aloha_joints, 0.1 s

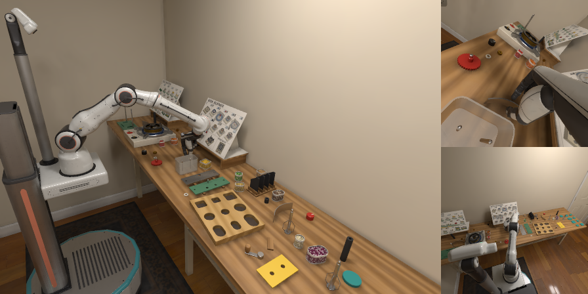R joints 21 47 72 7 94 -151, 662 -104 39, 0 0 -100, 2 100 0, 10, tips 21 44 177, 22 89 178, 9 62 106, -14 57 94, -30 55 85. Torso joints 530. Base. Camera -1 -1356 748, 54 73 -41, 82 -57 5
[0.368, 0.813, 1.254, 0.127, 1.641, -2.632, 0.08, 0.021, 0.044, 0.177, 0.022, 0.089, 0.178, 0.009, 0.062, 0.106, -0.014, 0.057, 0.094, -0.030, 0.055, 0.085, 0.530, 0.000, 0.000, 0.000]

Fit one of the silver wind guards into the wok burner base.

[0.368, 0.812, 1.254, 0.128, 1.640, -2.632, 0.03, 0.021, 0.049, 0.177, 0.022, 0.084, 0.178, 0.009, 0.062, 0.106, -0.014, 0.057, 0.094, -0.030, 0.056, 0.084, 0.530, 0.000, 0.000, 0.000]
